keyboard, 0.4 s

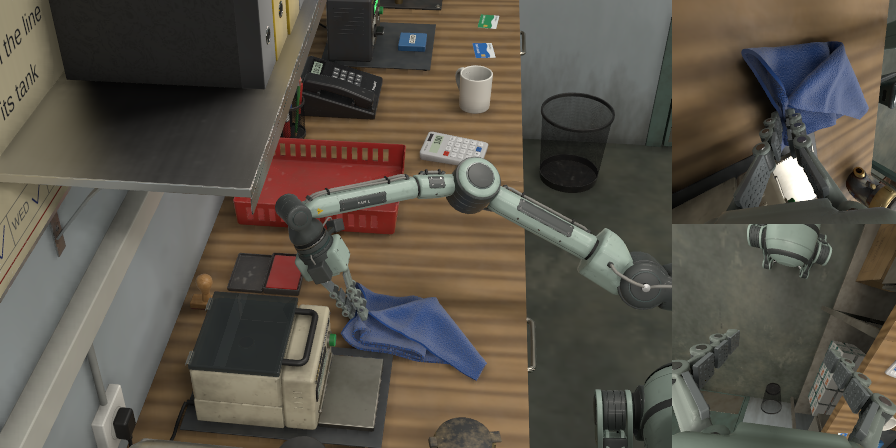R 764 1013 1683, 0 100 0, -99 0 14, 116. L 7 1208 1291, 43 90 -6, 89 -43 -13, 7. Camera 1256, -2 61 79, 100 3 0

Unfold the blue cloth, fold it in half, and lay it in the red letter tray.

L> a9 f12 w1 l1 x3
